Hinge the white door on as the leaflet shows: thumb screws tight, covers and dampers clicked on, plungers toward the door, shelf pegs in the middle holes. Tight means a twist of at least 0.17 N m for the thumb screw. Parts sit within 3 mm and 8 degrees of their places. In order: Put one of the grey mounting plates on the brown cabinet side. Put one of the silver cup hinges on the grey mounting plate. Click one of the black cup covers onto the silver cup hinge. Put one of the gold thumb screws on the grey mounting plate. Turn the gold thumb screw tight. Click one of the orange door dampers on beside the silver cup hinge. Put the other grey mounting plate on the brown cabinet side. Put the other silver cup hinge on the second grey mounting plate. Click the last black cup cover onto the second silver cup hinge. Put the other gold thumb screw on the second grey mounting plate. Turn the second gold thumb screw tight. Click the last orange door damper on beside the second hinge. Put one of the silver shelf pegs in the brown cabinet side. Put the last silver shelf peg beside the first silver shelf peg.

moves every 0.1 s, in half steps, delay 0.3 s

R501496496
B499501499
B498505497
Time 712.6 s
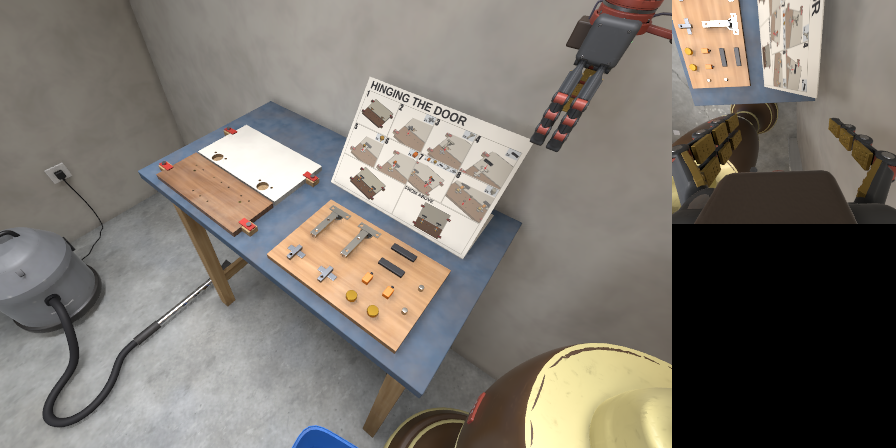C549 R602577376501600501562499578132e604470280

B496509494
R498496493 B494514490
B492519487
B490525484
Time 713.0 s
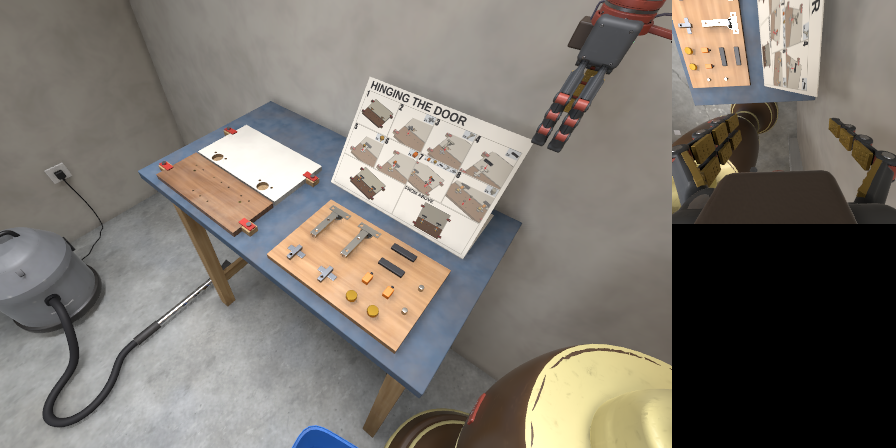C549 R603577375501600501563499578132e604470279

B488529481
B486534477
B485538474
B483542472
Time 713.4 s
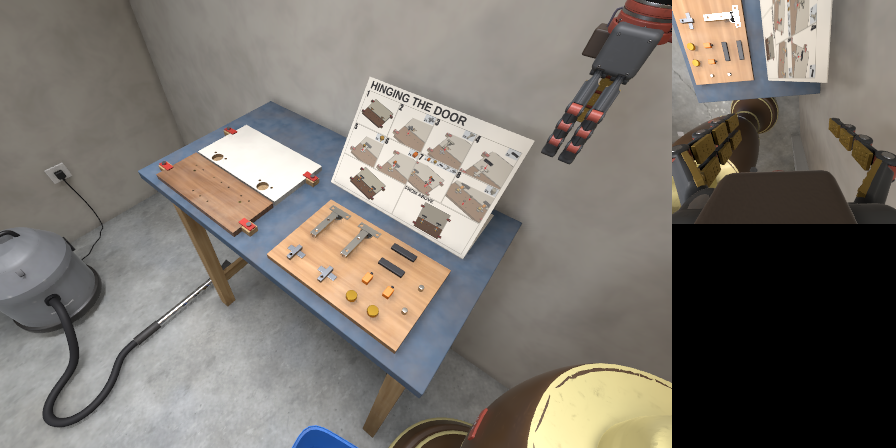C549 R604577366501600501566499575132e603469271

B482545470
B480549468
B479552465
B478555464
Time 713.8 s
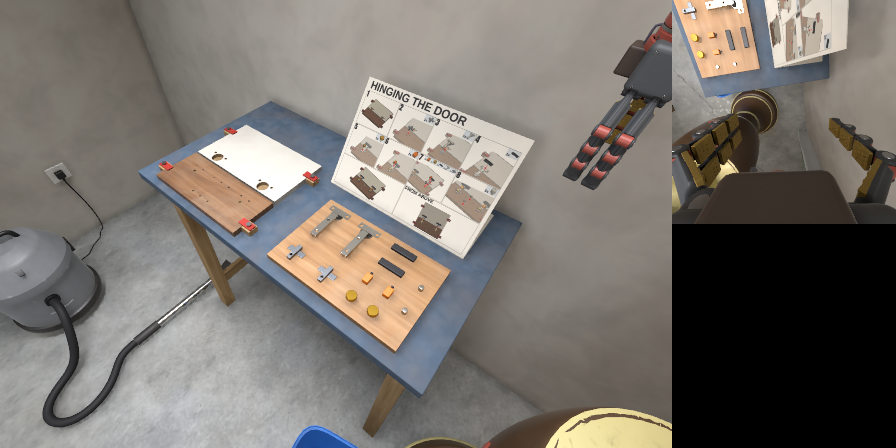C549 R608577350501600501571499570132e599470256

B478557462
B477559461
B476560459
B476562459
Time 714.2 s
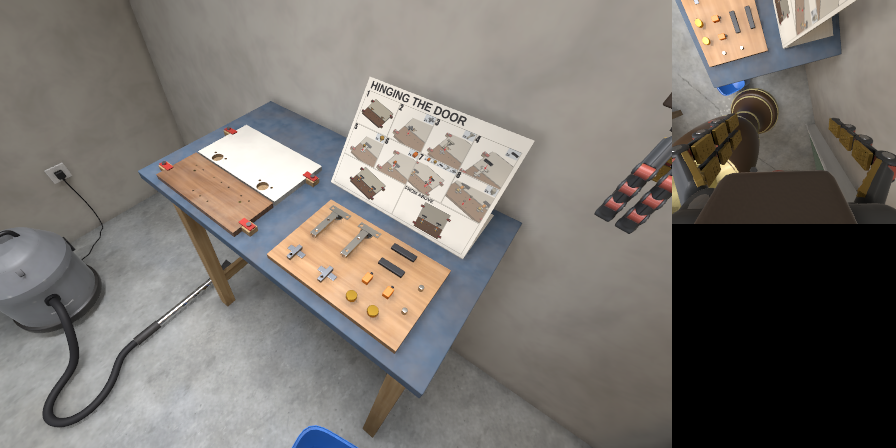C549 R610577328501600501578499563132e592470236

B476563458
B476563458
B475563458
B475562459
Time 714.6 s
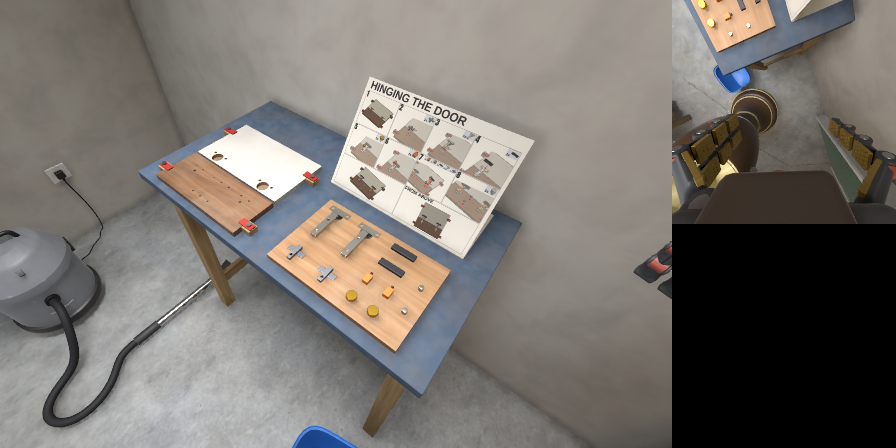C549 R610577303501600501584499554132e582470214

B476561459
B477560460
B477559461
B478557463
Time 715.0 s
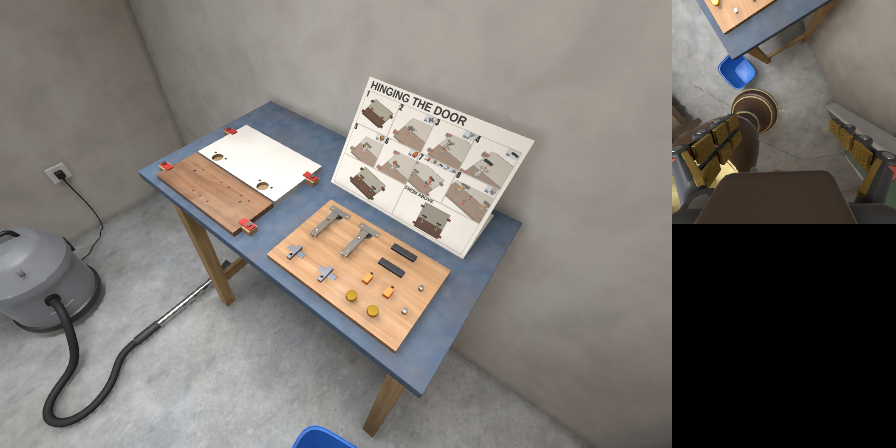C549 R607577277501600501590499544132e569470192

B479554464
B480551466
B481547468
B482544471
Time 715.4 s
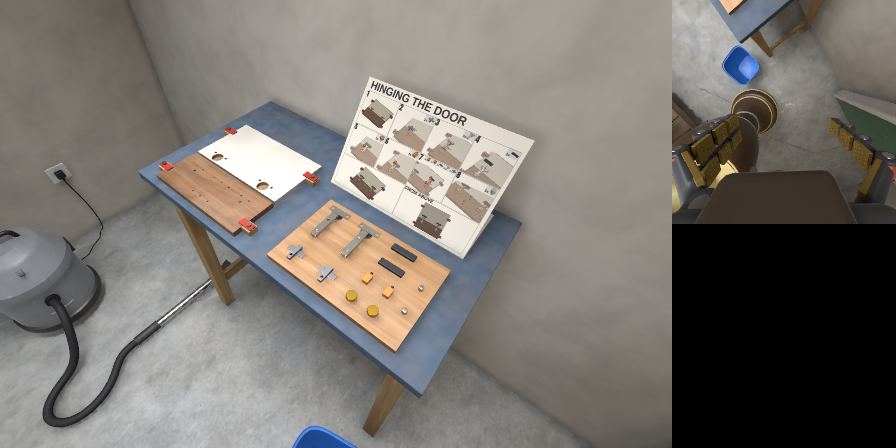C549 R601577253501600501594499534132e554470173

B484540473
B485536476
B487532479
B489527482
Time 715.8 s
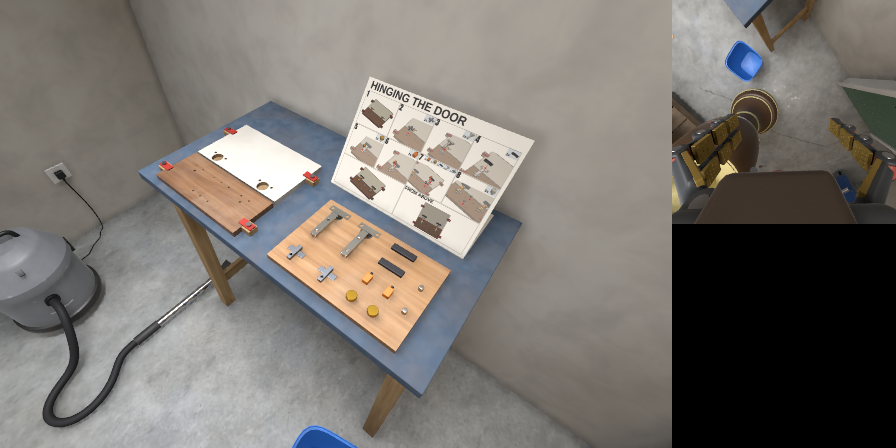C549 R595577235501600501597499525132e541470158

B491522485
B492517488
B494513491
B497508495
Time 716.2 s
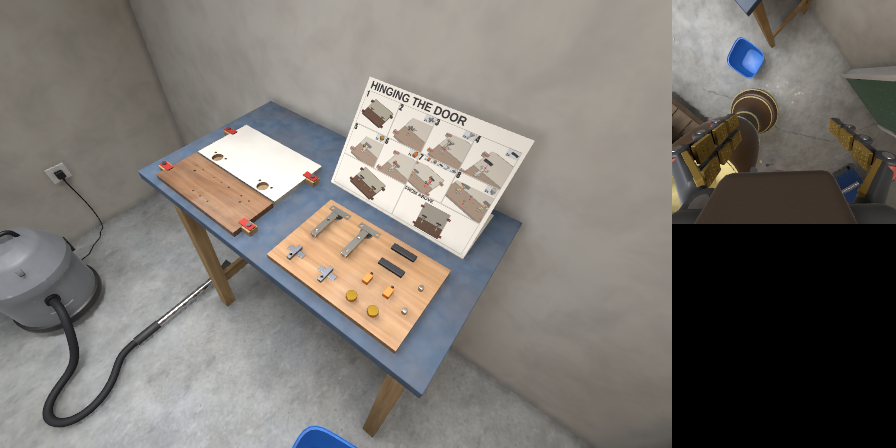C549 R590577223501600501598499519132e531470149

B500504498
B503504499
B507509497
B512516495
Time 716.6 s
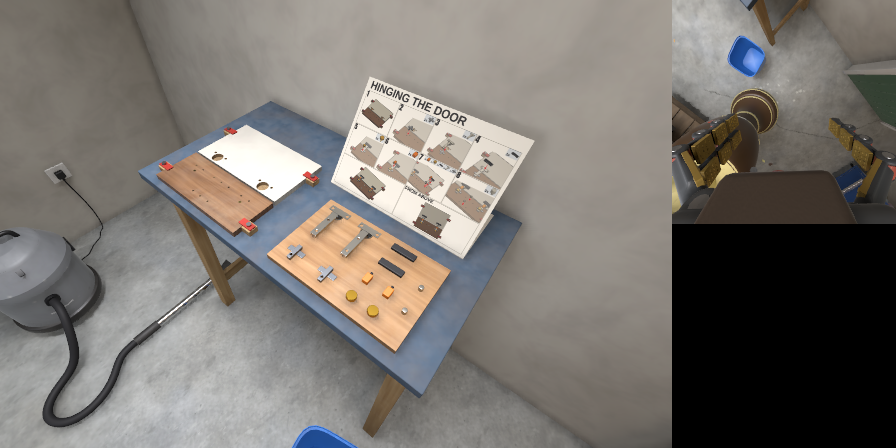C549 R588577218501600501598499517132e526470145

B518522493
B523528491
B527534489
B531540488
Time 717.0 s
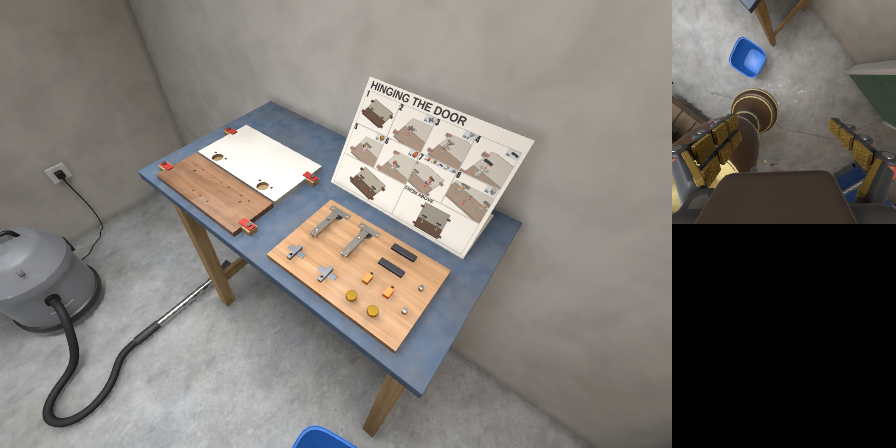C549 R585577220501600500599499516132e523470147

B535544487
B538548485
B541552483
B544555483
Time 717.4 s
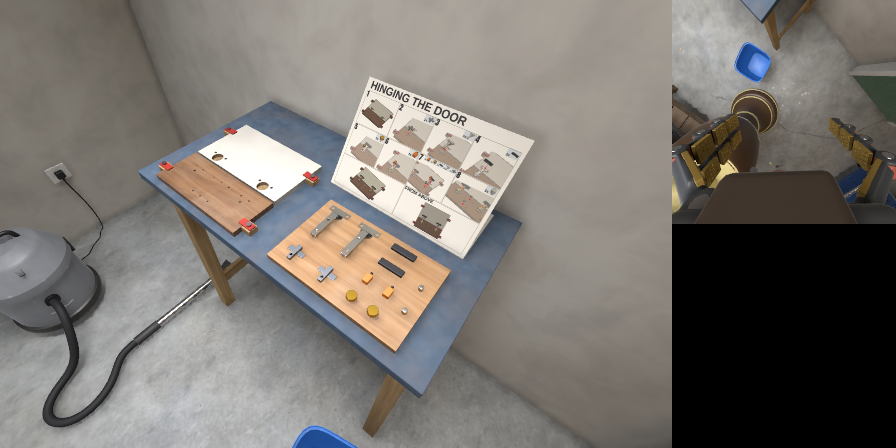C549 R571577227501600500599499513132e508470155

B546558482
B547559482
B548560481
B548561481
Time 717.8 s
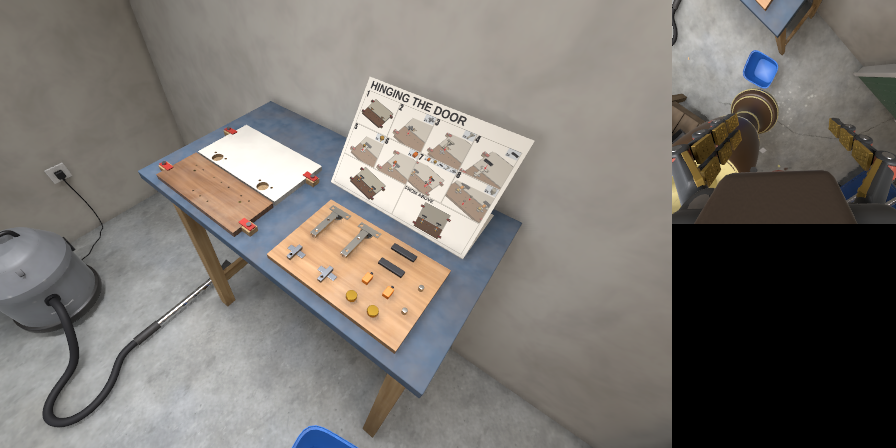C549 R553577238501600500600499509132e487470168

B548561481
B547559481
B546557482
B544555483
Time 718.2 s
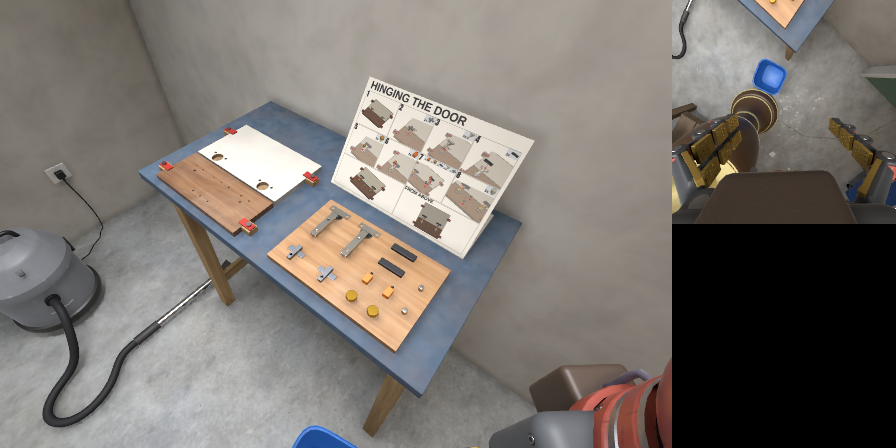C549 R532577251501600500600499503132e463470185

B541552484
B538548485
B535544486
B531540487
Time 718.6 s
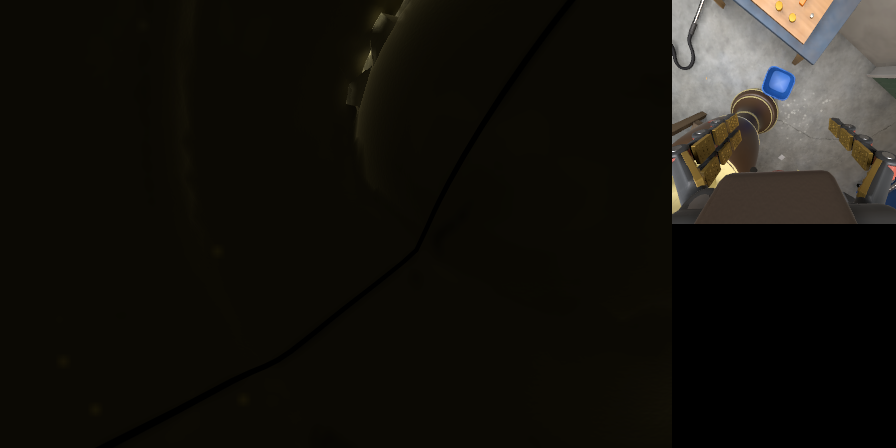C549 R512577264501600500600499498132e440470202

B527535489
B522529491
B518522493
B513516495
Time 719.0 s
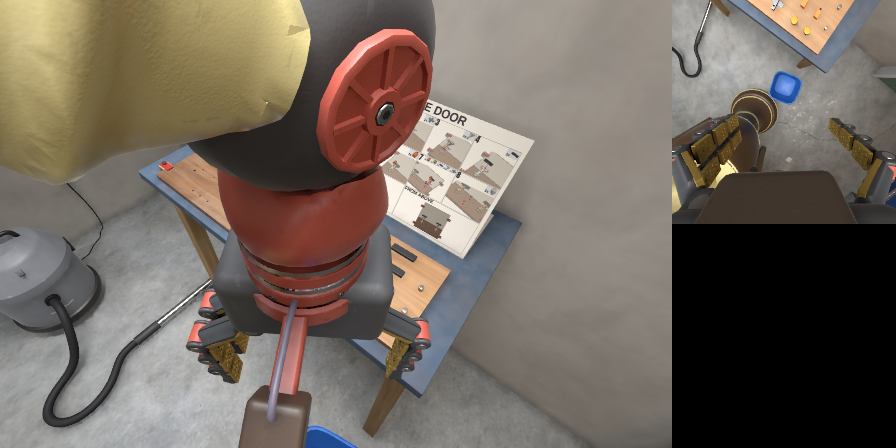C549 R498577275501600500600499494132e423470216

B508510497
hold
B504502497
B508504492
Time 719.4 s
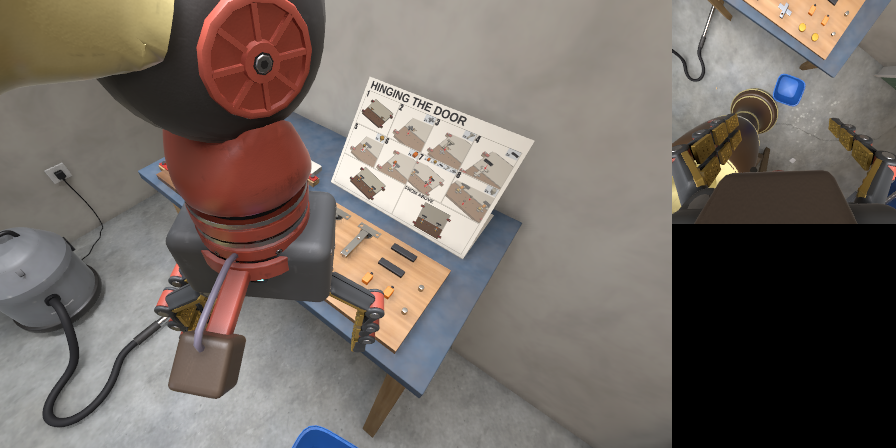C549 R492577280502600500600498493132e414470223

B514507486
B519509481
B525511476
B530514471
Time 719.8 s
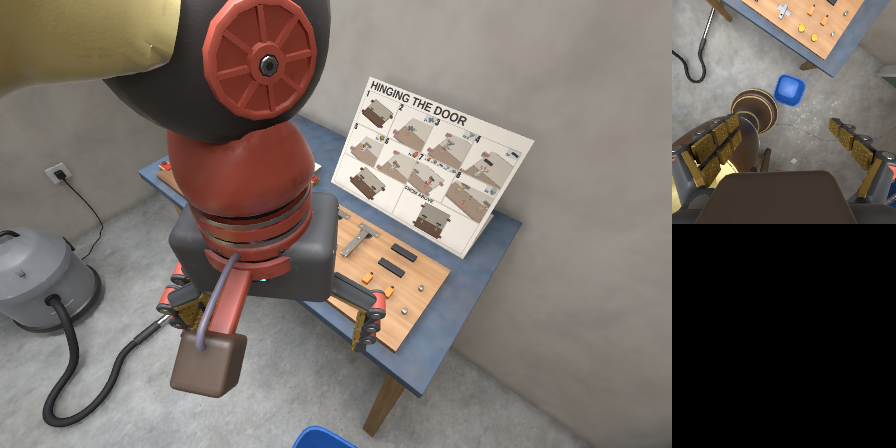C549 R492577280501600500600499491132e413470226

B535516466
B539518462
B542519459
B545520457
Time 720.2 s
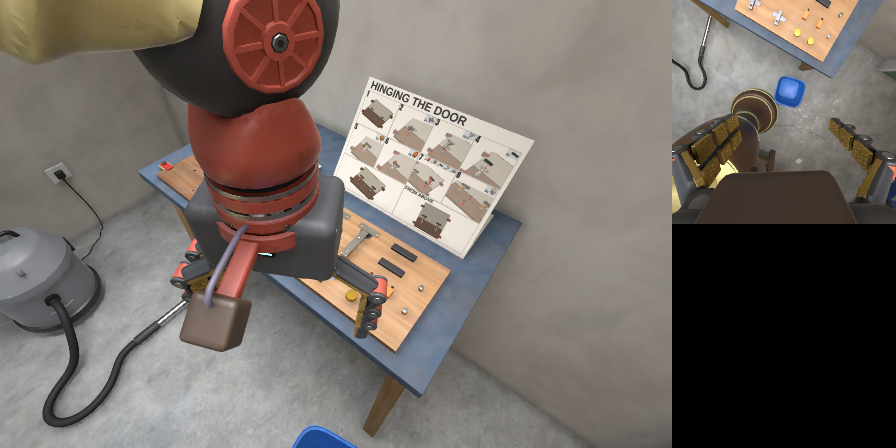C549 R493577285501600500599499484132e411470235

B548521455
B550522453
B551523451
B551523451
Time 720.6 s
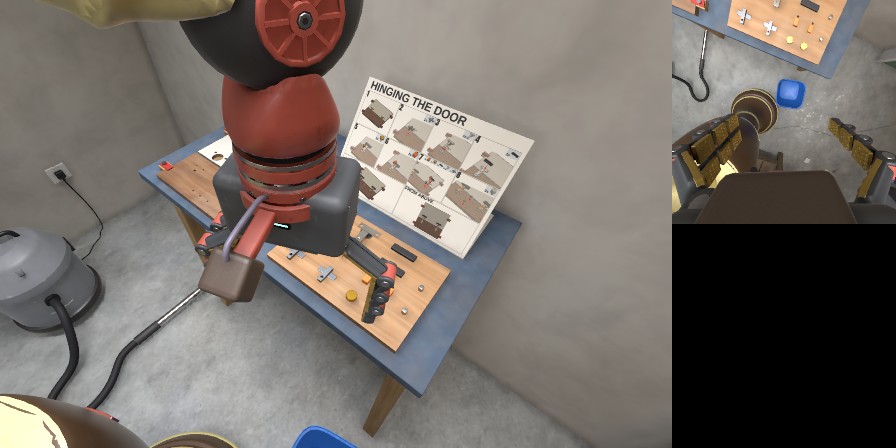C549 R496577291501600500596499473132e408470250

B551523451
B550522452
B549521453
B546520456
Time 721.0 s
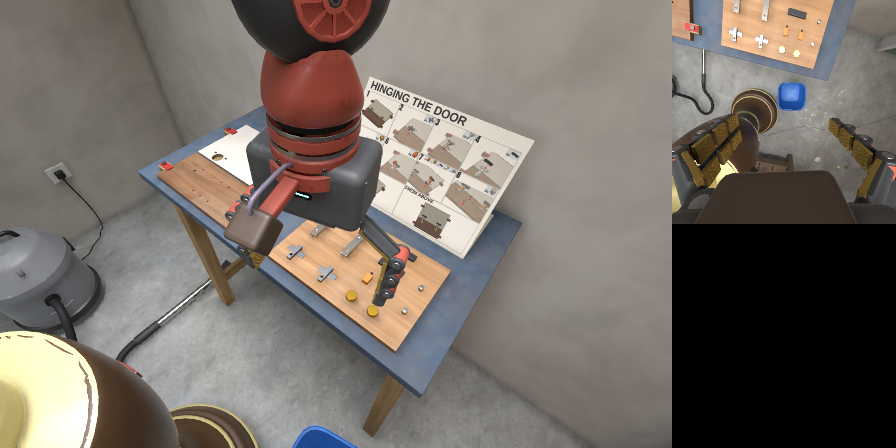C549 R500577298501600500592499460132e407470269

B543520459
B539518462
B536516466
B531514470
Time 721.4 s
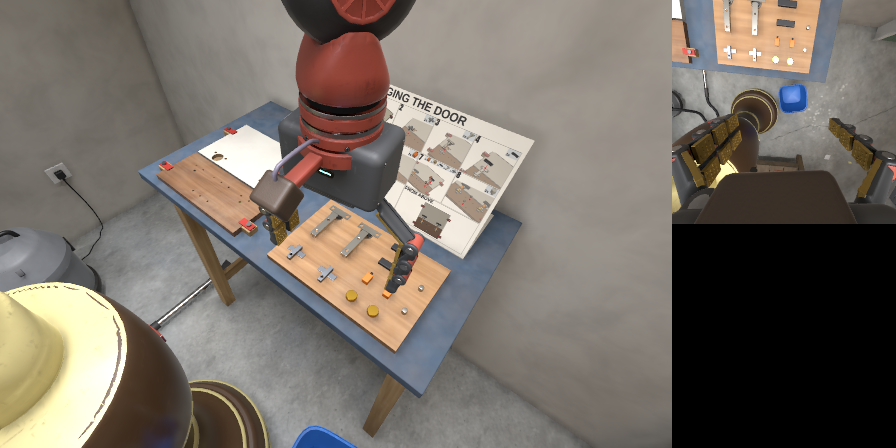C549 R504577304501600499586499448132e409470287

B526513475
B521510479
B516507485
B510505490
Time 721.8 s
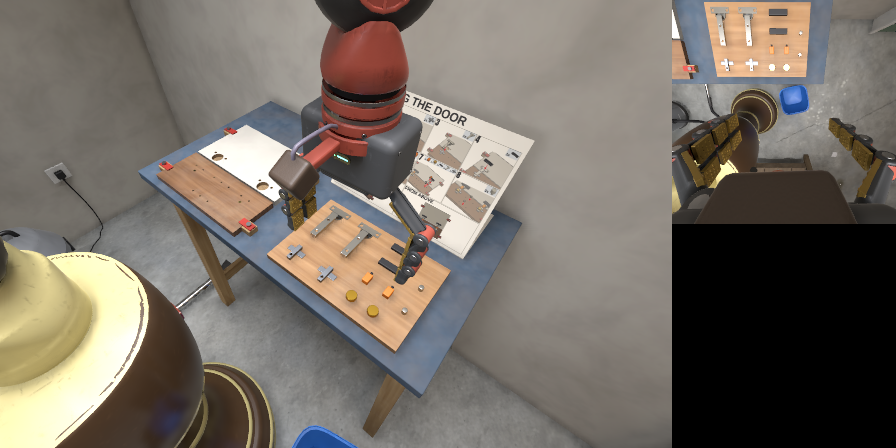C549 R508577308501600499580499441132e412470301

hold
hold
hold
hold
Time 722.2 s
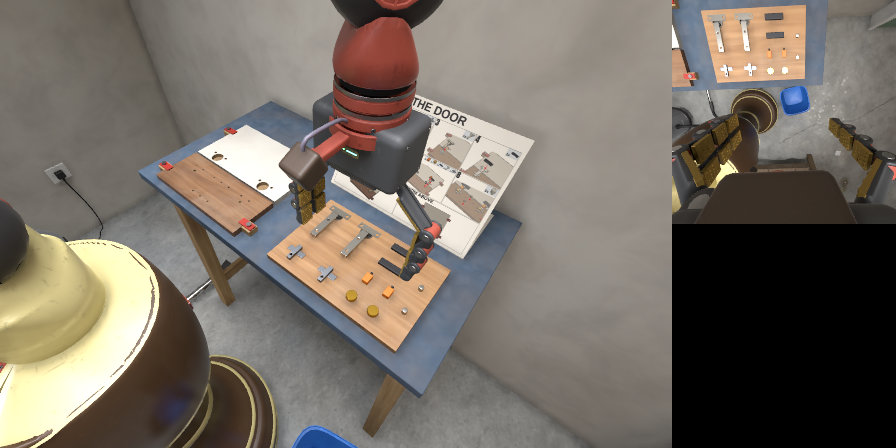C549 R510577309501600499578499438132e413470307

hold
hold
hold
hold
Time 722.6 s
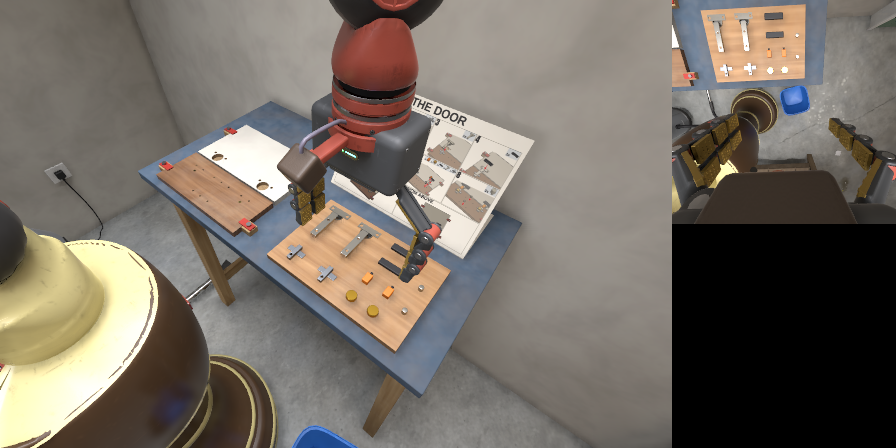C549 R510577309501600499578499438132e413470307

hold
R496502499
R498512499e504516501
R497526501e504532501
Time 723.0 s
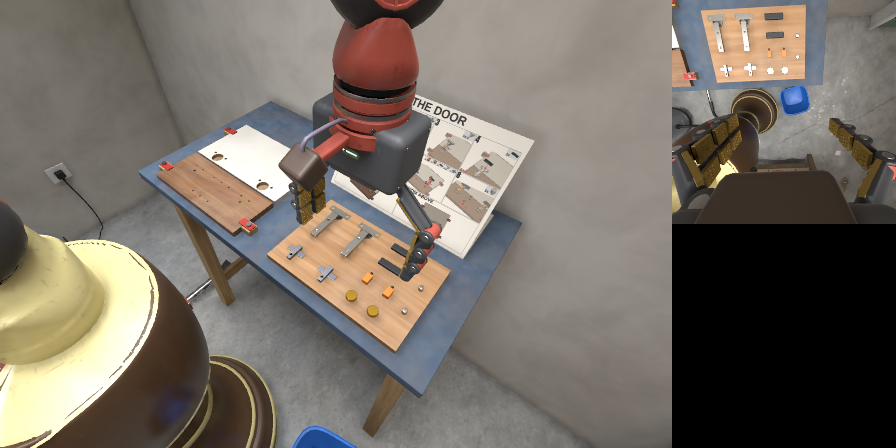C549 R510577309501600499578499438132e413470307

R496538501e502544501
R496544499e504546501
R496554499e506548500
R498550499e506548500
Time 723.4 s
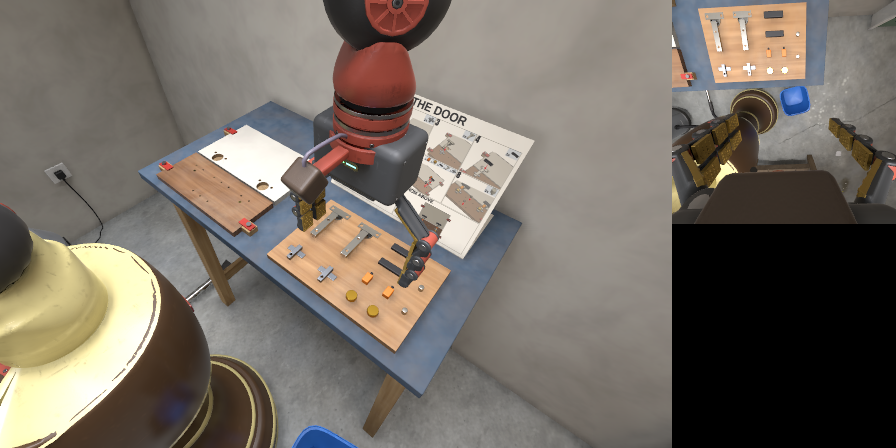C549 R510581309501600499578499438132e414472307

R497546501e504546501
R498538499e502544501
R496540499e502544501
R496540499e502544501
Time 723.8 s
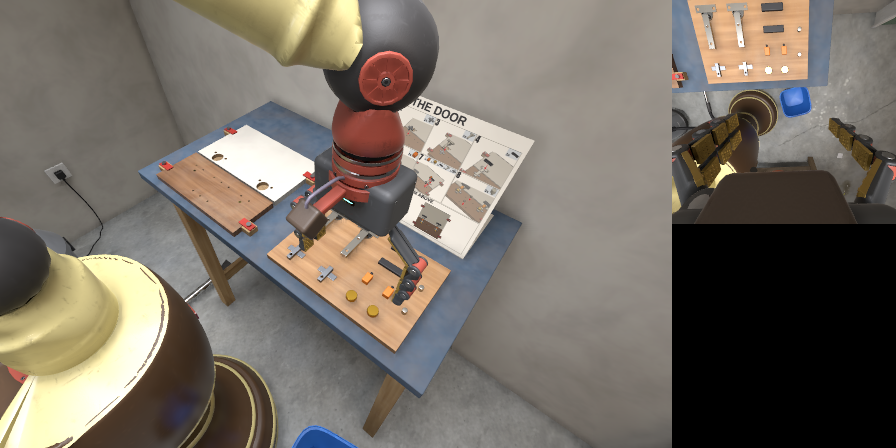C549 R510592309501600499578499438132e414482307

R496540501e502544501
R496540501e502544501
R496538499e502544501
R498538499e502544501
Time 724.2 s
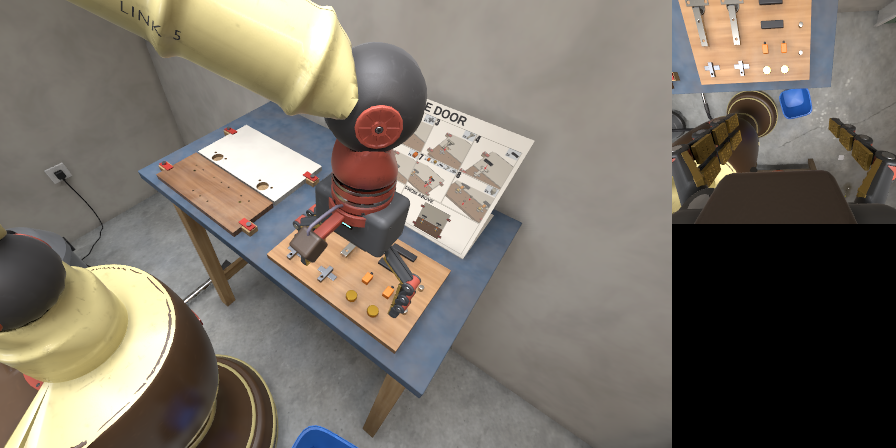C549 R510601309501600499578499438132e414491307

R498540499e504544501
R497540501e504544501
R496538499e502544501
R496540499e502544501
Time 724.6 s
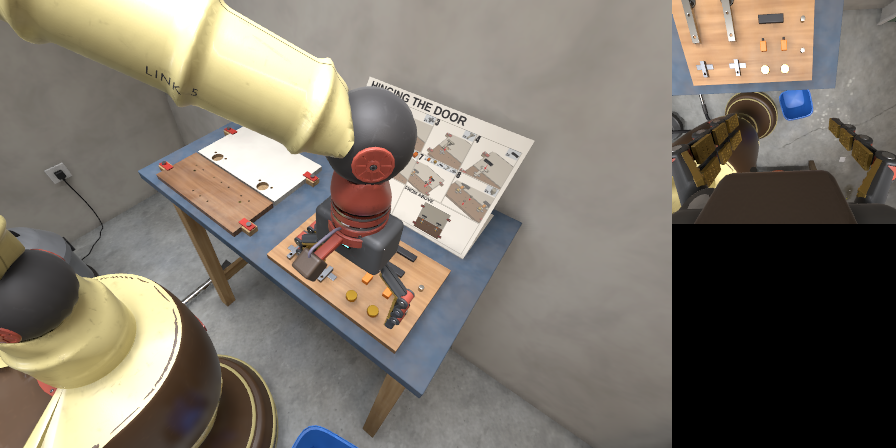C549 R510609309501600499578499438132e414500307

R496538499e502544501
R497540501e504544501
R498536499e502544501
R498530499e500542500
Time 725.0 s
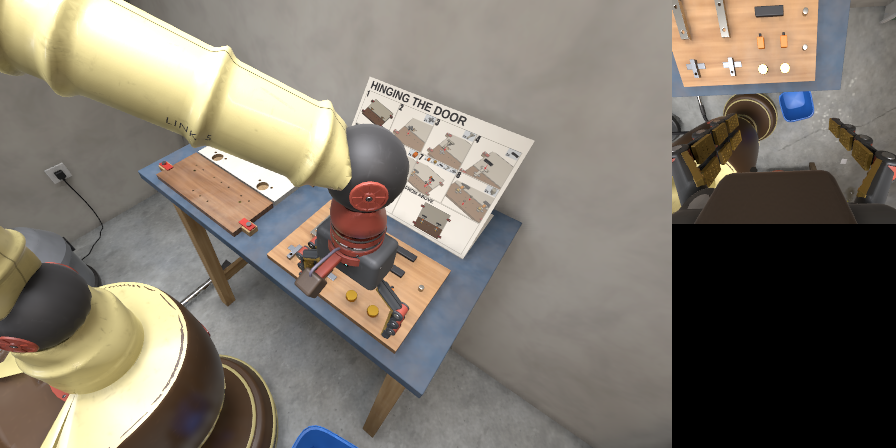C549 R510618309501600499578499438132e414508307

R496518499e498532499
hold
hold
hold
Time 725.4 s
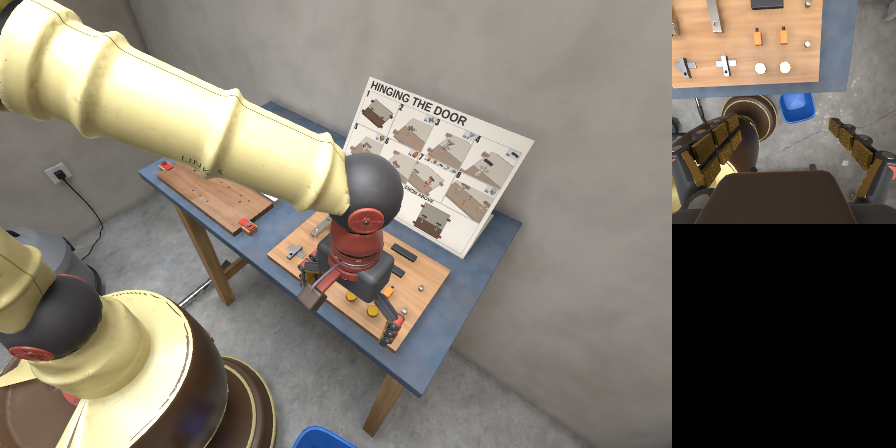C549 R510625309501600499578499438132e414517307

hold
hold
R497498501
R493496510
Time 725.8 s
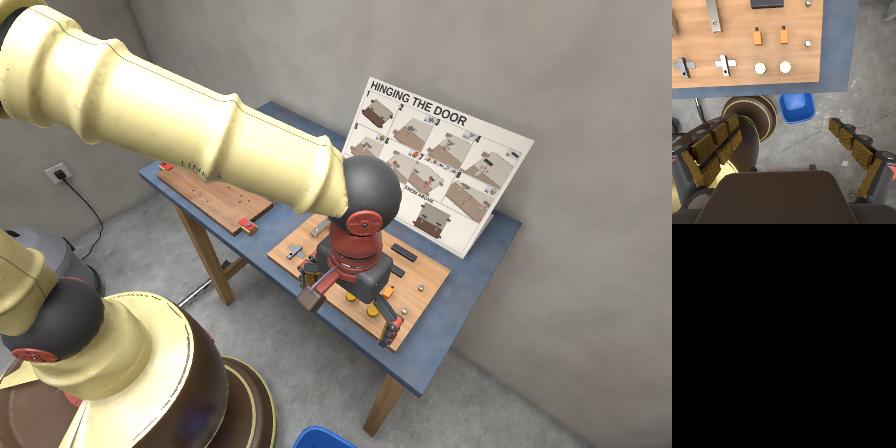C549 R510626309501600499578499438132e413519307

R485496522
R475496540
R468498555500500500460
R463498572500500500460
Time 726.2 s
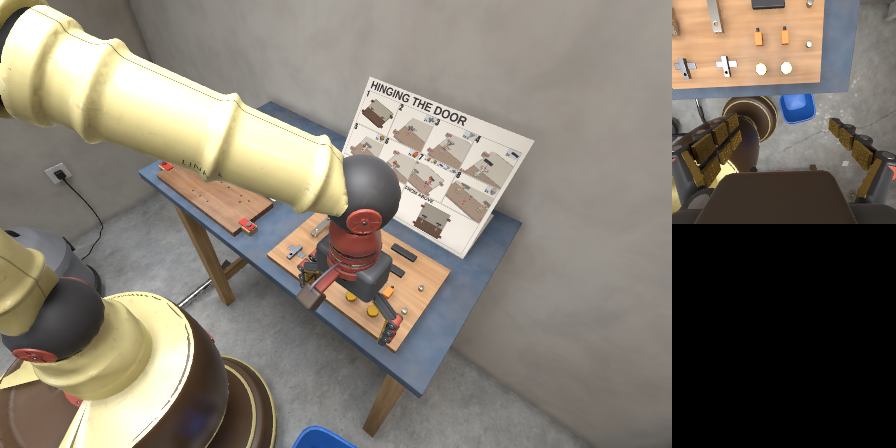C549 R509626311501600499578499437132e413519308

R457498585500500500460
R449496595
R445496600502498501500
R442498603504498501460
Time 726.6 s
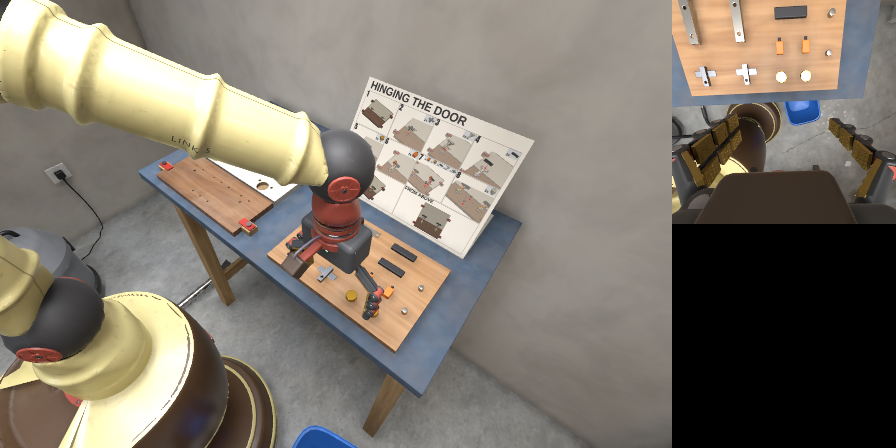C549 R503626323501600498578498437132e409518309

R443500602504500501460
R444508600504500501460
R447520595502498501460
R458544575502498501460
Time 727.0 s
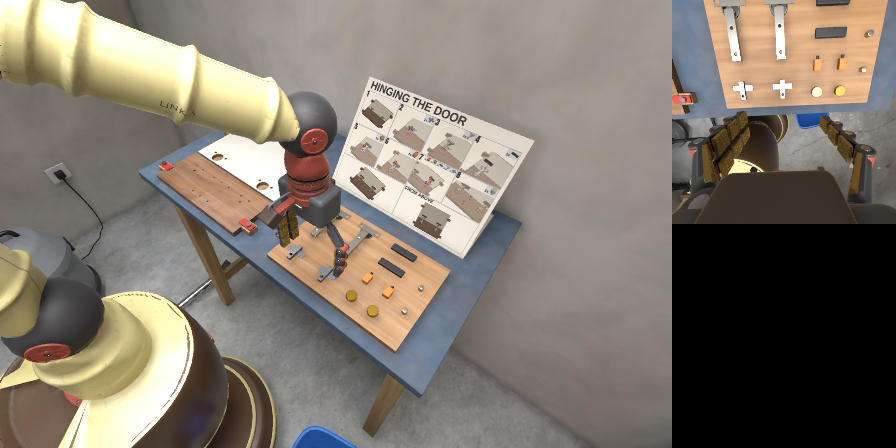C549 R492626343502600498578497438107e403518311

R471564554504500501460
R483570528503500503460
R493562510504500501460
R497546501502500501468
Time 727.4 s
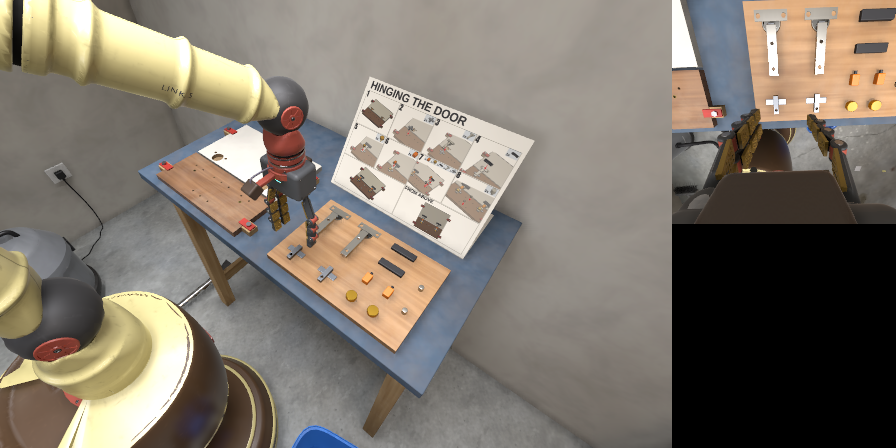C549 R483632361502600498579497438070e403518313

R498532499
R498516499
hold
hold
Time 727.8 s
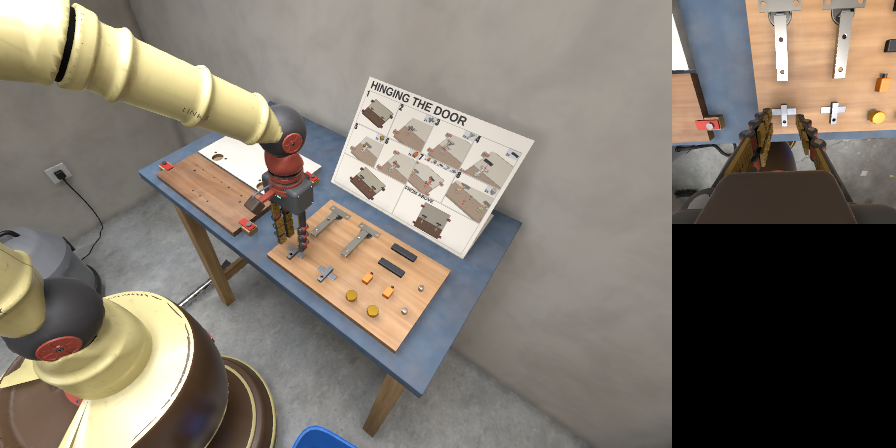C549 R481644364501600499578498438034e408520317

hold
hold
hold
R499496497
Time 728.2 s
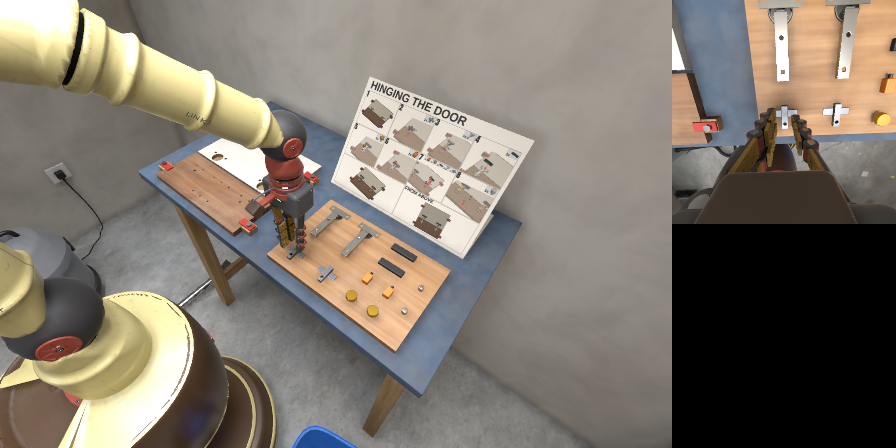C549 R481646364501600499578498438025e409520318

hold
hold
R499496497
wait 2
R503506499
R502516501
R502522501
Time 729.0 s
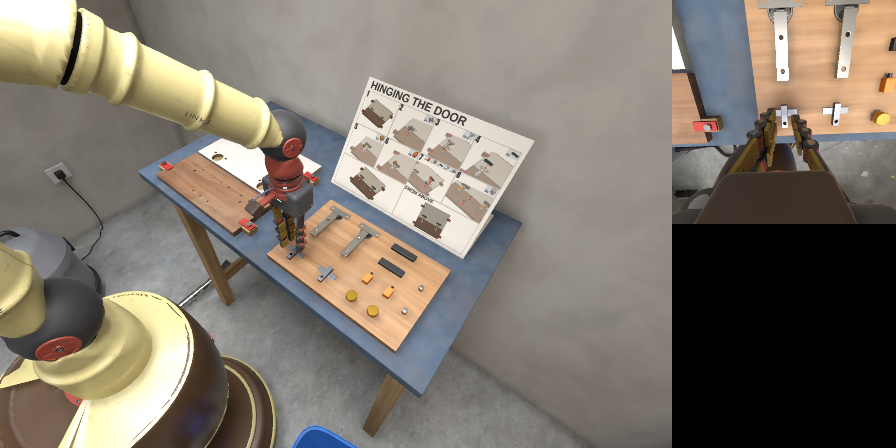C549 R481645363501600499578498438025e409520317

R500520500
R501516498
R499512497
hold
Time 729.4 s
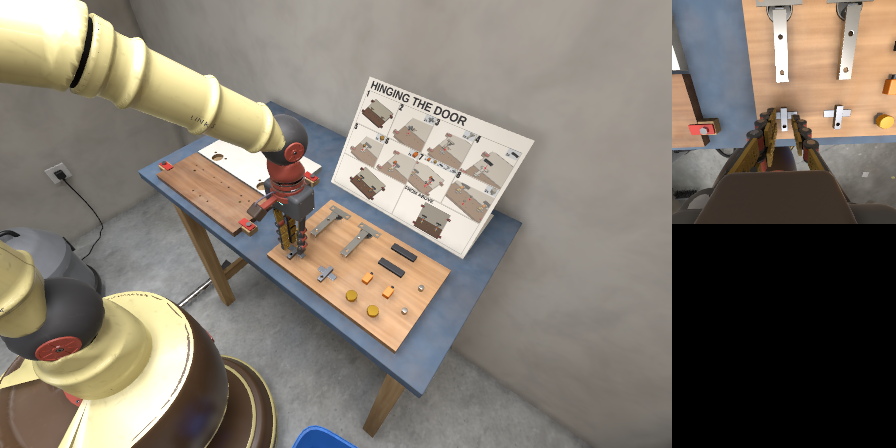C549 R482648364501600499578498438025e411521319

hold
hold
R501498498501500498476
hold
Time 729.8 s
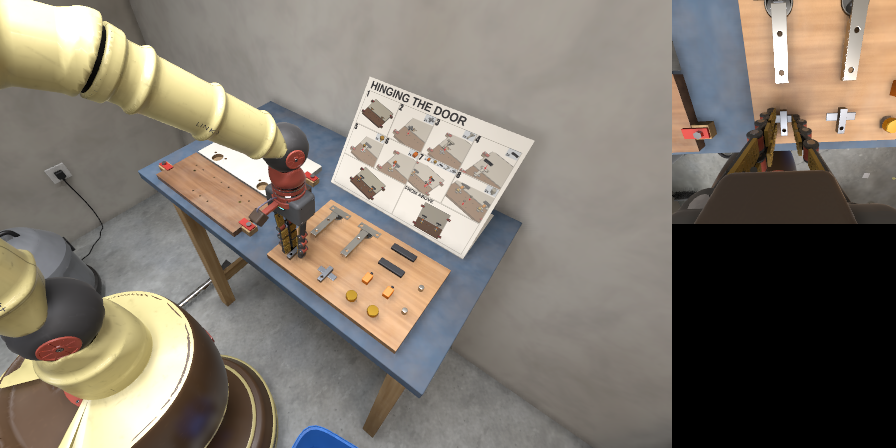C549 R482651364501600499578498438025e412522319

hold
hold
hold
hold
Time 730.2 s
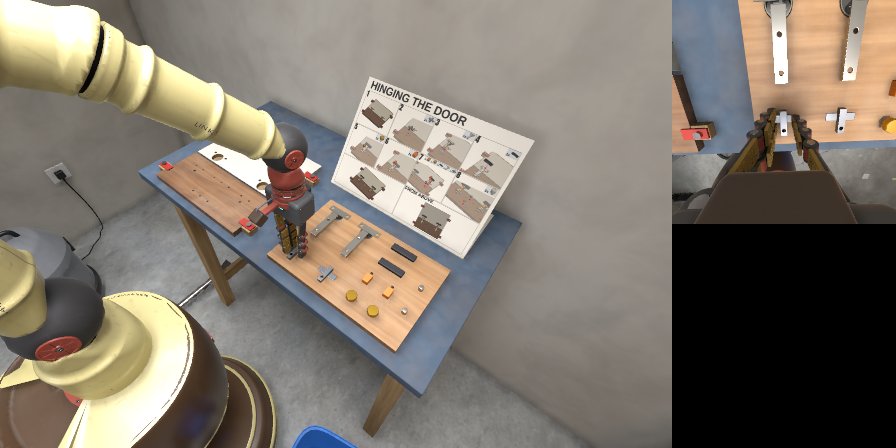C549 R482651364502600499578498438025e412521319

hold
hold
hold
hold
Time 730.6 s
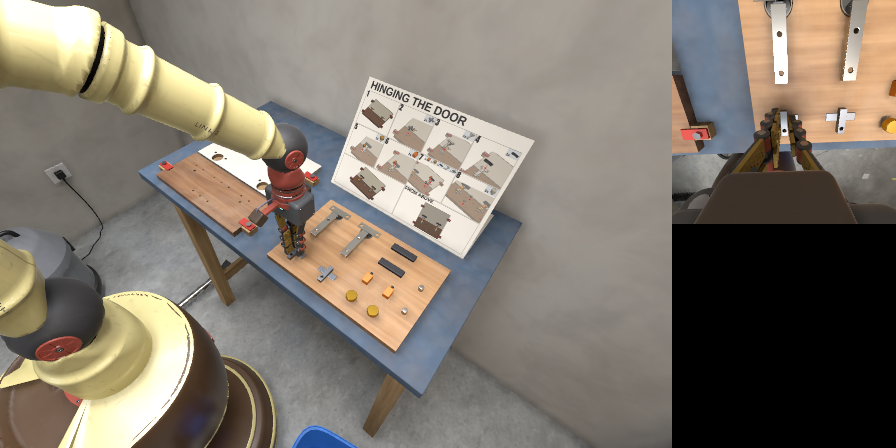C549 R482652364502600499578498438011e412522319

R499494497
R499488497
R499480497
R498476499
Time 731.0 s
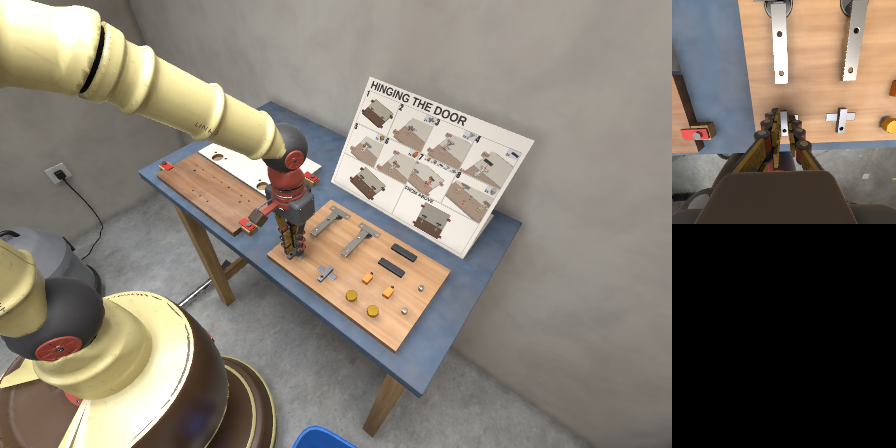C549 R482652364502600499578498438010e412522319

R500474500
R499478497
R499482497
hold
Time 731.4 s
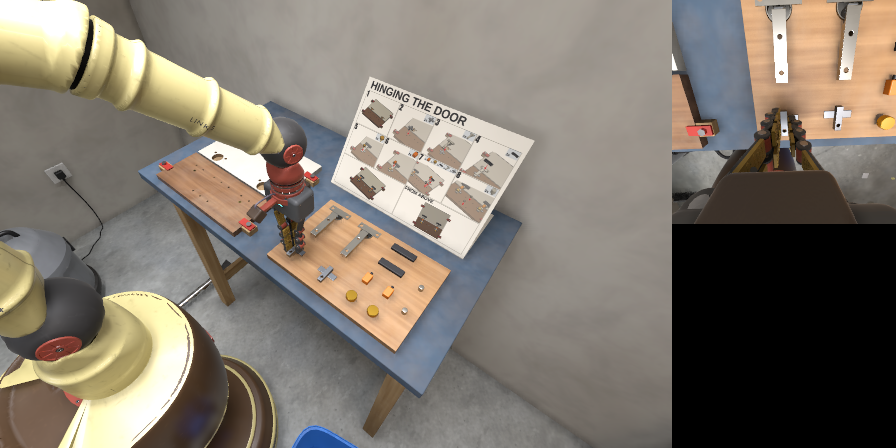C549 R482648364502600499578498438010e410521318

hold
hold
R495488503
R488476511
